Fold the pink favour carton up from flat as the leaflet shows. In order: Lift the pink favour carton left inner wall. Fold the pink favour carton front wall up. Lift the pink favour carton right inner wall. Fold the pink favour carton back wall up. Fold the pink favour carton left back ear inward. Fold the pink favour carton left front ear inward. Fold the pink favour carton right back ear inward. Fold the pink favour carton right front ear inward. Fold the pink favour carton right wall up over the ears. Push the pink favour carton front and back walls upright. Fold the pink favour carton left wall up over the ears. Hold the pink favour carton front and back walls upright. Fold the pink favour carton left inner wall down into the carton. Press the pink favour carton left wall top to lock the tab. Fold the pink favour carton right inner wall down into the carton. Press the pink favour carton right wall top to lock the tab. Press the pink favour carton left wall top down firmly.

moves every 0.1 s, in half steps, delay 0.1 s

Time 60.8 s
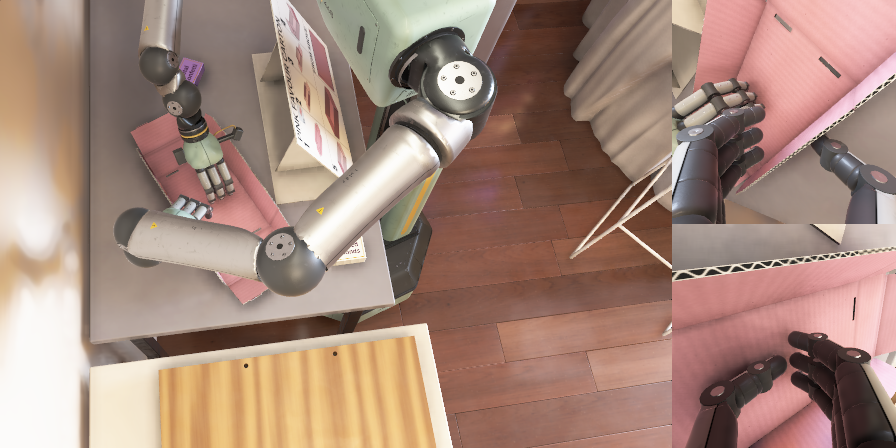C567 R460819403525586455543449425002t500493641i523513647m500513647r477513647e437741508 L455805378522582552467557425045t500535643i523473646m500472646r477473646e504710324

Rt500463508 L542528524501510498500t500495500
Rt500462508 L533528519502504496500t500495501
Rt500462508 L521520511502502496500t500495501
Rt500462508 L505504503502500496500
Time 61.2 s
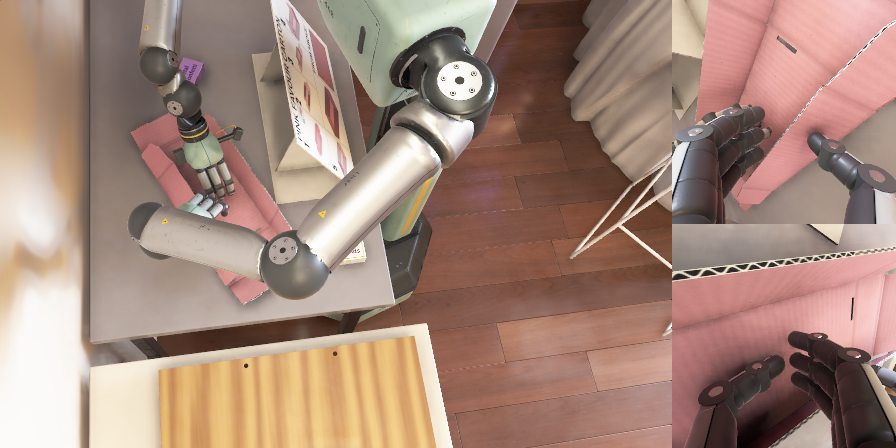C567 R460818403525586455543449425004t500491642i523513647m500513647r477513647e437741507 L460809381524583551462556426041t500532644i523473646m500473646r477473646e505712324

Rt500461507 L493494496502496496500t500495501
L475482487502488496500t500495501
Rt500460507 L456474477502480496500t500495501
R494516508 L450468467504474497500t500495501
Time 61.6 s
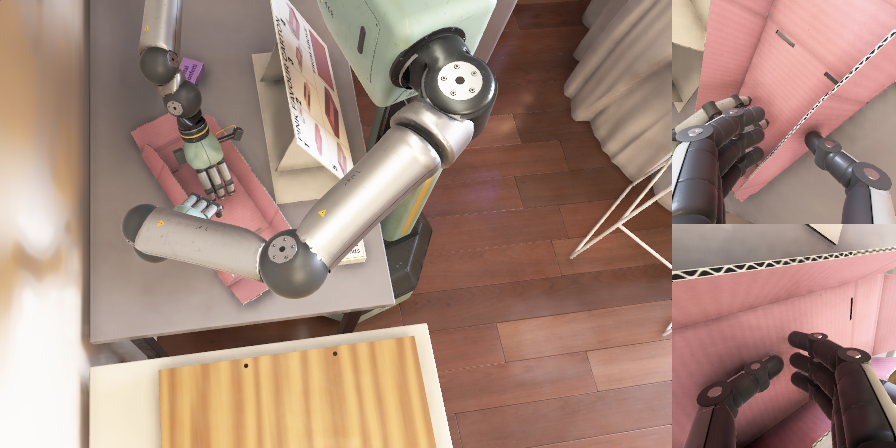C567 R461818403525586455543449426006t500490642i523513647m500513647r477513647e437741507 L453805377520582554471557423037t500528645i523473646m500473646r477473646e504710324

R495508506t500461507 L450464453505468498500
R496504507t500461507 L461464445507466499500t500500501i500498500m500498500r500498500
L480472449509466505500t500503499
R500514509t500469505 L496484457509466509500t500504499
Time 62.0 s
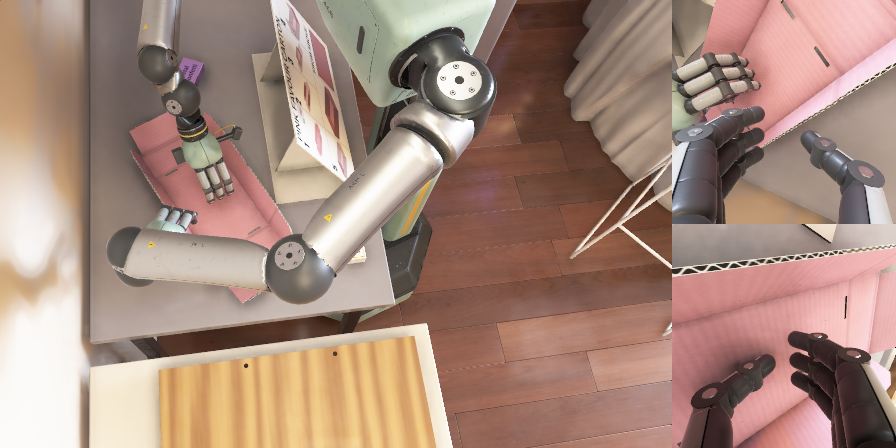C567 R460816402525586455542449425014t500482645i523513647m500513647r477513647e437740507 L446798367507579560488561422037t500527646i523472646m500472646r477472646e510710319

Rt500471504 L511500467505466512500t500504499
Rt500472504 L516508474503466515500i500499500m500499500
Rt500474504 L514510478505466516500t500503500i500498500m500498500r500498500
Rt500476504 L513510480505466516500
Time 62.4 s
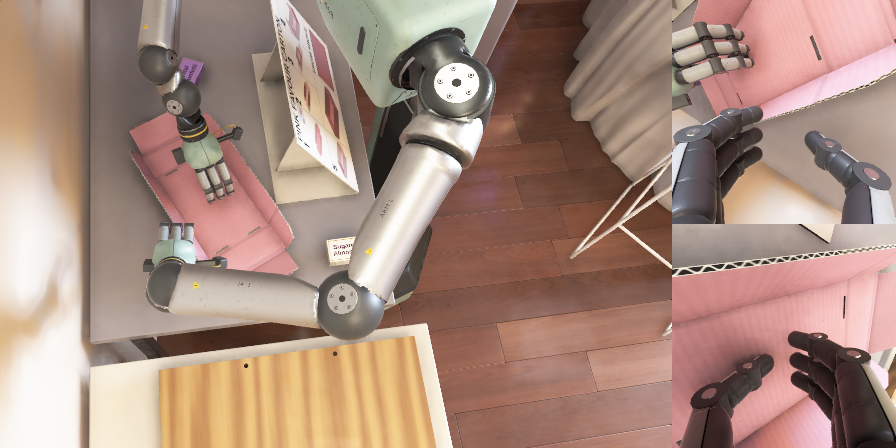C567 R460816402525586456543449425014t500481646i523513647m500513647r477513647e437740507 L448800360480576562503564423043t500531645i523470646m500470646r477471646e530715308

Rt500478504 L514510478503466515500
Rt500479504 L516510479503466515500
Rt500480504 L516510479505466516500
Rt500481504 L511508483504474514500
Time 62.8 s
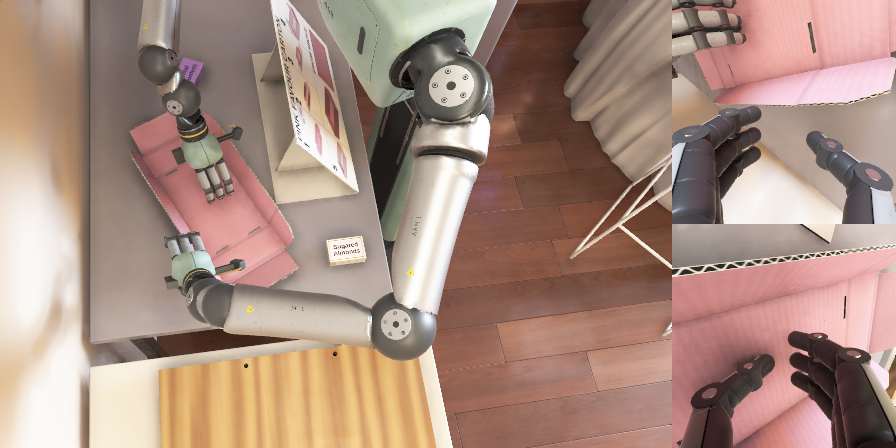C567 R460816402525586456543449425013t500482645i523513647m500513647r477513647e437740507 L450802356460571557514567427044t500532645i523470646m500470646r477470646e549720304

Rt500482504
Rt500483504
Rt500484504 L498500504500500500500
Rt500485505 L501500503
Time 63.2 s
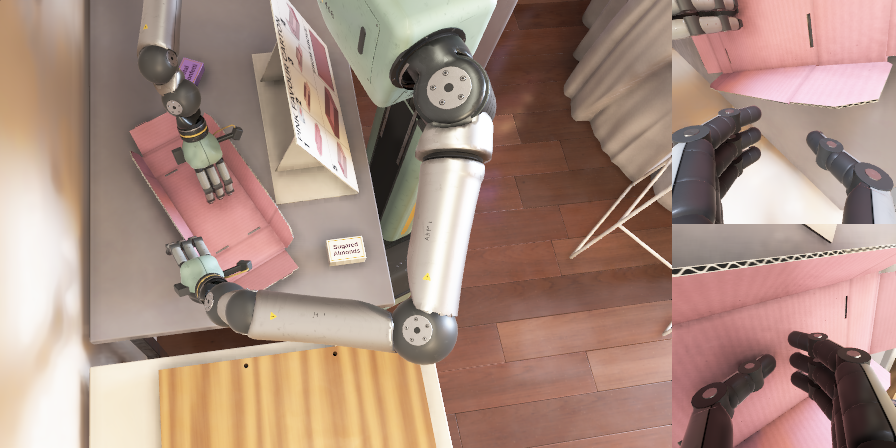C567 R460817403525586456543449425012t500484644i523513647m500513647r477513647e437740507 L451802355455570556516568428044t500532645i523470646m500470646r477470646e552721304

Rt500485505 L516510504500496500500
Rt500485505 L542530506500488500500
L555534511500486500500
Rt500485505 L555518515501490498500
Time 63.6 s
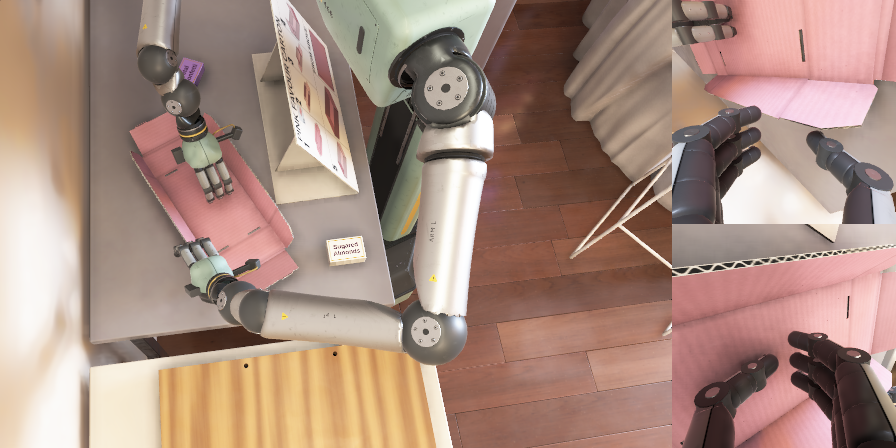C567 R460817403524586456543450425010t500485644i523513647m500513647r477513647e437740507 L458807356451570552520568429045t500532645i523470646m500470646r477470646e560722303

L545498522503492495500
Rt500486504 L536488530505494494500e521484495
L527484539506496492500e508490497
L517482545507496490500e500500500
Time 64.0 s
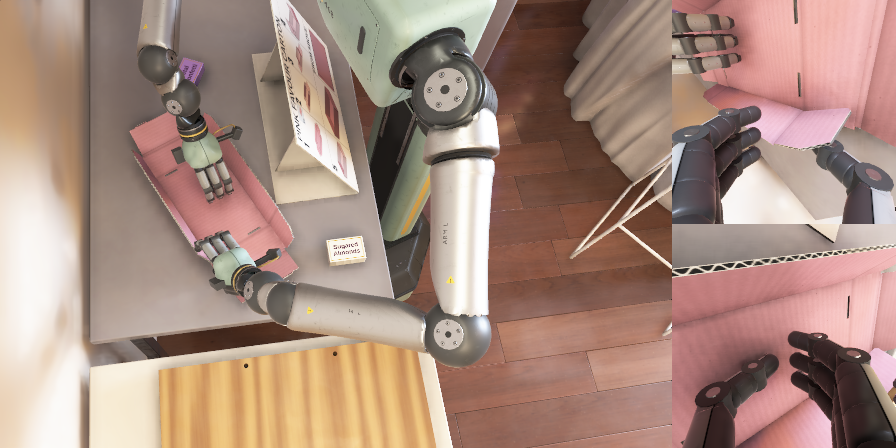C567 R460817403524586456543450425009t500486644i523513647m500513647r477513647e437740507 L466805362452570553528569433046t500533645i523470646m500470646r477470646e565720303

Rt500486504 L505486550507496490500e486506501
L491490552507496490500
L478494547506496492500
Rt500486504 L469498542505498494500
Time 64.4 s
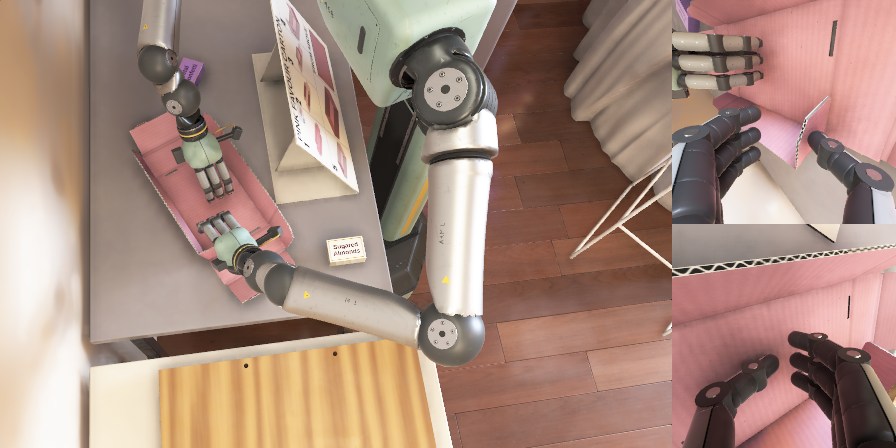C567 R460817403524587456543450425009t500486644i523513647m500513647r477513647e437740507 L465803371455571554534570437046t500533645i523470646m500470646r477470646e560722303

L464502533505498496500
L460506524
Rt500486504 L483502507
L524496484498502504500
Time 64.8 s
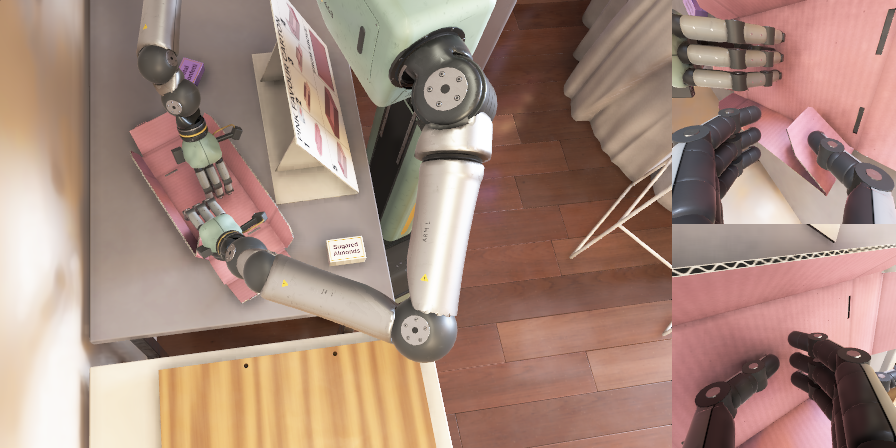C567 R460817403525586456543450425009t500487644i523513647m500513647r477513647e437740507 L459804376456571555535570439045t500533645i523470646m500470646r477470646e553726305

L554494463495502504500
L561498448495502504500
L564500455501502498500
L578502471508498489500
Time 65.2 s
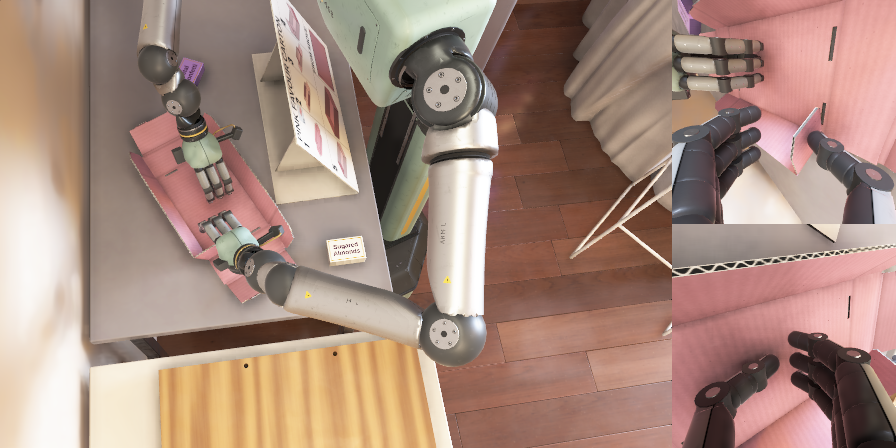C567 R460817403524587456543450425009t500486644i523513647m500513647r477513647e437740507 L473804366456571555535570438045t500532645i523470646m500470646r477470646e567720303

L591504489512492486500
L598504502507488490500
Rt500487505 L597502513502486496500
L597504522501484498500
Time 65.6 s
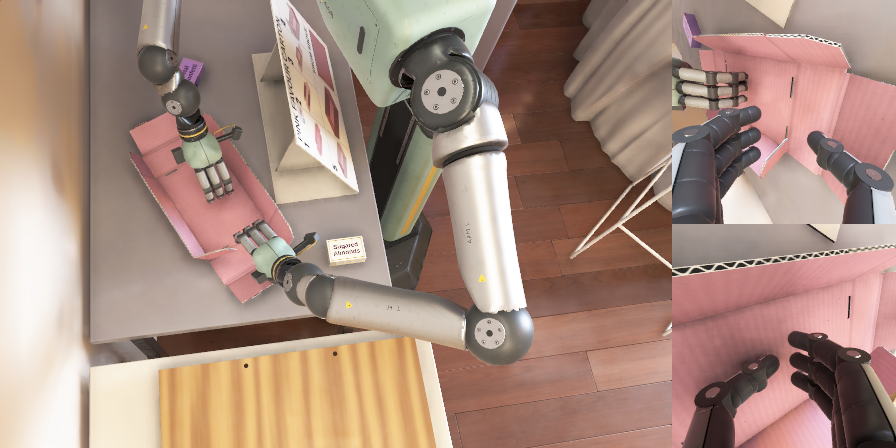C567 R460817403524587456543450425009t500486644i523513647m500513647r477513647e437740507 L493804366455571554545570445045t500532645i523470646m500470646r477470646e583713303

L592506535500482500500
L585508549500480500500
L551512558504482497500
L493516560506488492500
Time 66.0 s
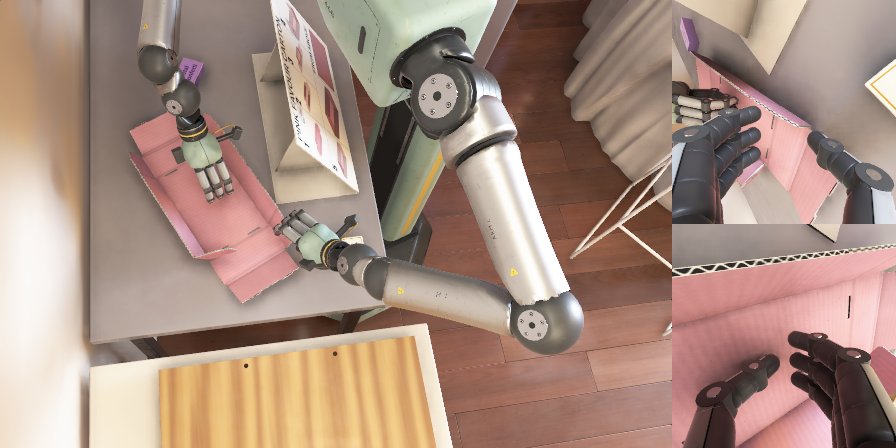C567 R460817403524587456543450425009t500487644i523513647m500513647r477513647e437740507 L507806375450571549552570451045t500532645i523470646m500470646r477470646e594709306

Rt500487504 L457514547507494490500e447548490
L449504523505500491500
L454494501503506495500
L455484490503510499500
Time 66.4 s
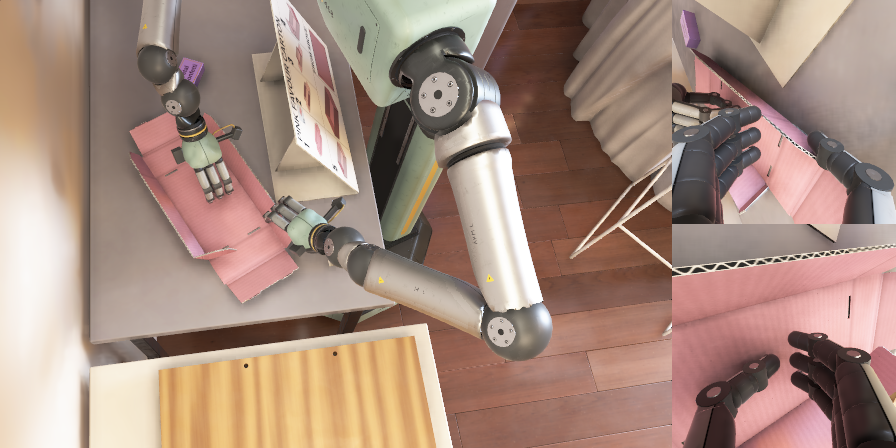C567 R460817403525586456543450425008t500487644i523513647m500513647r477513647e437740507 L498808381454572552556569454045t500532645i523470646m500470646r477470646e584717304

L455480487502512501500
L449482498502516501500
L449486511500518500500
L451488524500516500500
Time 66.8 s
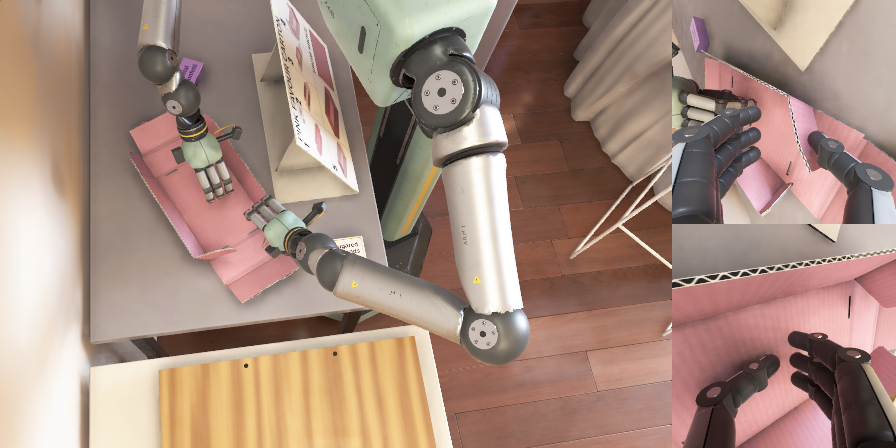C567 R460817403524587456543450425008t500487644i523513647m500513647r477513647e437740507 L488804380459571557551570449046t500533645i523470646m500470646r477470646e575719303

L461492536502514501500
L473498542502514501500
Rt500486504 L482502547500510500500e450520505
L488506548e461518505
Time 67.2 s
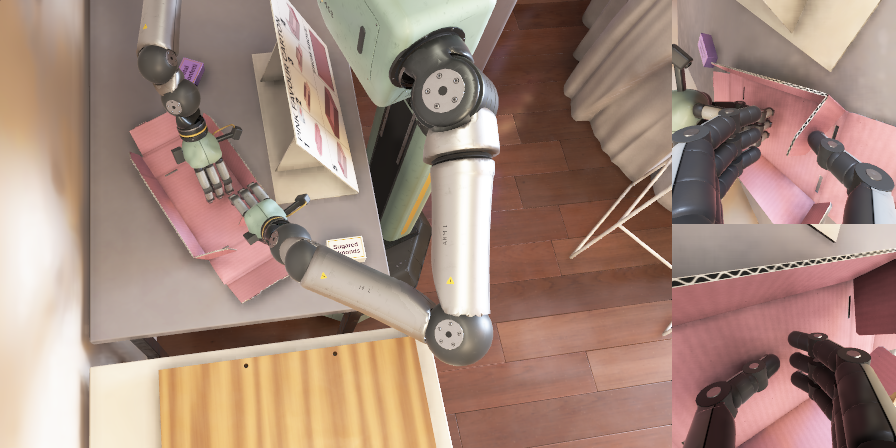C567 R460817403524587456543450425009t500487644i523513647m500513647r477513647e437740507 L481804390465571562545570445046t500533645i523470646m500470646r477470646e564724304

L500504522t500498499
L509496478500496500500
L520492445499492502500
L534494436497488501500
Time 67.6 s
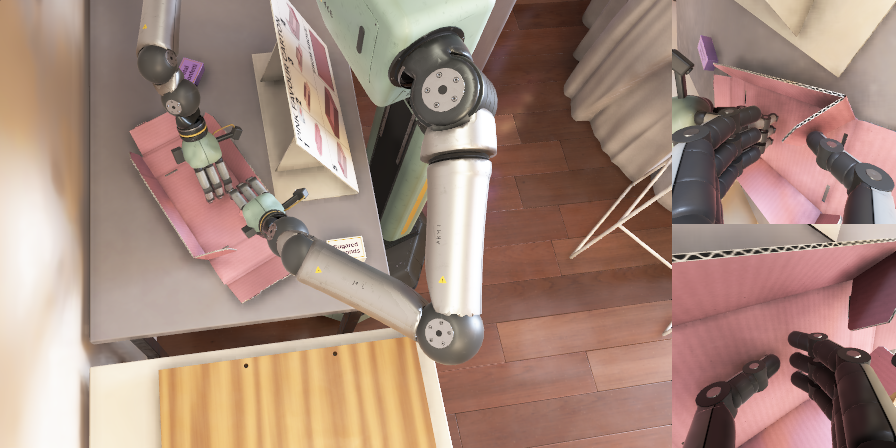C567 R460817403524586456543450425008t500487644i523513647m500513647r477513647e437740507 L483803386463571560547570446044t500531644i523470646m500470646r477470646e567722303

R502496505 L531488437495494502500t500497500i500503500m500503500r500503500
R500474509 L514474435488504505500t500498500i500501500m500501500r500501500
R489450512 L493466449485510503500t500490498i500506499m500506499r500505499
R477430513496498498500t500501500 L478468477483510498500t500499500i500502500m500502500r500502500
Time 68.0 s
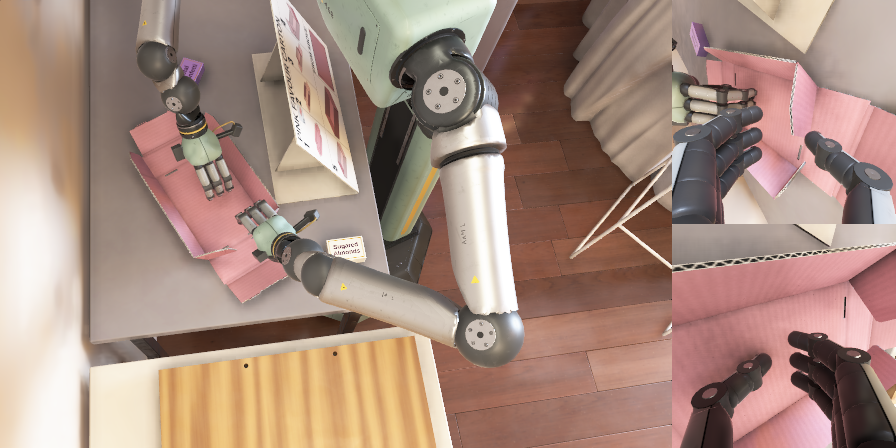C567 R458810404524587456543450425021t500475648i523513647m500513647r477513647e436738508 L485798372462575554544566439036t500526644i523473646m500473646r477472646e575715302

R459430514495496497500t500504498i500504500m500504500r500504500 L470474505485506494500t500497501i500505500m500505500r500505500
R436446514494494495500t500506497e485460519 L465480524484502492500t500496502i500507501m500507501r500507501
R422460511490492493500e487462516 L463488535487500491500t500492501i500510501m500510501r500510501
R412466508489492494500t500499499i500505500m500505500r500505500 L464500538490500493500t500493498i500503499m500503499r500503499
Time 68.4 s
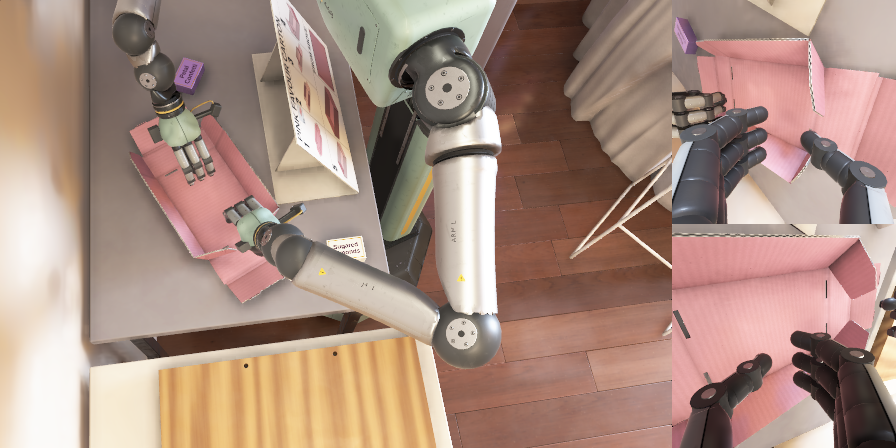C567 R446799407529583453544445429018t500480646i523516647m500516647r477516647e433729513 L478795376467582548546558433027t500523645i523479647m500479647r477479647e563716302

R414472509488492496500t500499500i500503500m500502500r500503500 L462512543491500495500t500484494i500508497m500508497r500508497
R418480509485492499500t500496500i500505500m500505500r500505500 L454520553491500495500t500498500i500503500m500503500r500502500e402524519
R426488508480492503500t500498500i500502500m500502500r500502500 L457532552492500494500t500499502i500503501m500503501r500502501
R432498509475490509500t500495500i500504500m500505500r500504500 L463548544493500496500t500501503i500502502m500502502r500502502
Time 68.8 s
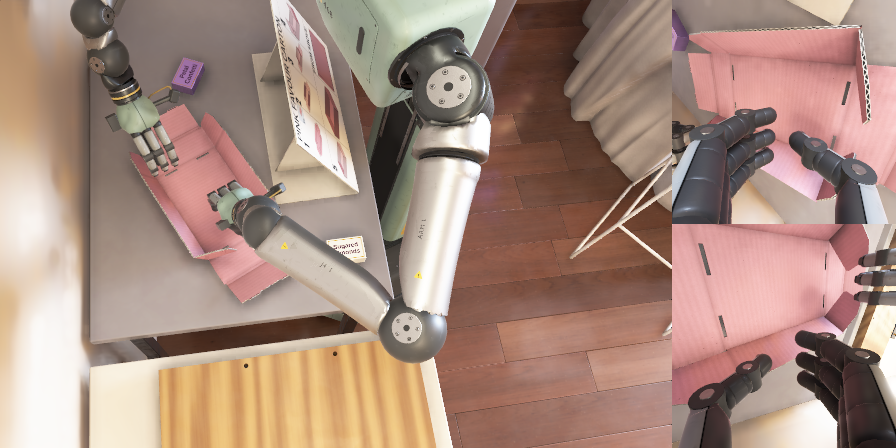C567 R428795408533577446548437439025t500478645i523521647m500521647r477521647e432725515 L469800386471586543548551429015t500516644i523484646m500484646r477483646e544722306

R443510510475490514500t500498500i500501500m500502500r500501500 L477560531496500498500i500503500m500503500r500504500
R452520509477492513500t500495500i500504500m500504500r500504500 L488568519t500493498i500504499m500504499r500504499
R467532507481494510500t500493500i500507500m500507500r500507500 L497568510t500483492i500510496m500510496r500509496
R487546507t500492500i500508500m500507500r500508500 L502558501t500499500i500501500m500501500r500501500
